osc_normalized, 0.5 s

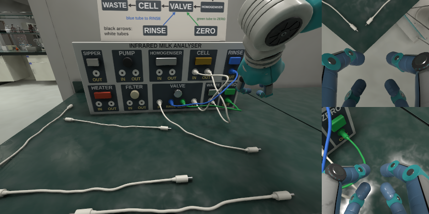R 505 -299 166, 53 -52 -67, -83 -16 -53, 23, tips 0 -18 123, 17 0 123, 0 18 123, -18 0 123. L 331 300 331, 0 0 -100, 0 -100 0, 40, tips 0 27 123, 27 0 123, 0 -27 123, -27 0 123. Base. Head -5 26. Camera 169 -7 278, 90 -7 -44, -8 -100 0

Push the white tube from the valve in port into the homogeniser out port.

[-0.161, 0.063, -0.201, 0.021, 0.029, -0.469, 0.64, 0.000, 0.000, 0.000, 0.000, 0.000, 0.000, 0.000, 0.000, 0.000, 0.000, 0.000, 0.000, -0.002, 0.000, 0.001, 0.000, 0.000, 0.000, 0.36, 0.000, 0.000, 0.000, 0.000, 0.000, 0.000, 0.000, 0.000, 0.000, 0.000, 0.000, 0.000, 0.000, 0.000, 0.000, 0.000, 0.000]
